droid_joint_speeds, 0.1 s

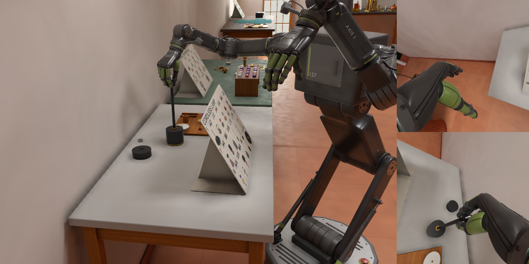R joints 53 75 -31 91 85 -76 -8, 494 -456 273, 0 0 -100, 96 30 0, 7, tips 15 36 125, 24 58 126, 6 58 126, -10 40 66, -21 39 59. L joints 87 30 -36 89 52 -115 33, 549 215 436, 0 0 -100, -100 0 0, 96, tips 15 12 123, 21 -106 124, 4 -106 125, -13 -107 122, -28 -104 102. Torso joints 423. Base. Camera 1267 873 708, -51 -76 -40, -82 57 -3

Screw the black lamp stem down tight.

[0.00, 0.00, 0.00, 0.00, 0.00, 0.00, 0.00, 0.98, 0.000, 0.000, 0.000, 0.000, -0.014, 0.000, 0.000, -0.015, 0.000, 0.000, 0.000, 0.000, 0.000, 0.000, 0.000, 0.00, 0.00, 0.00, 0.00, 0.00, 0.00, 0.00, 0.00, 0.000, 0.000, 0.000, 0.000, 0.000, 0.000, 0.000, 0.000, 0.000, 0.000, 0.000, 0.000, 0.000, 0.000, 0.000, 0.000, 0.000, 0.000, 0.00]
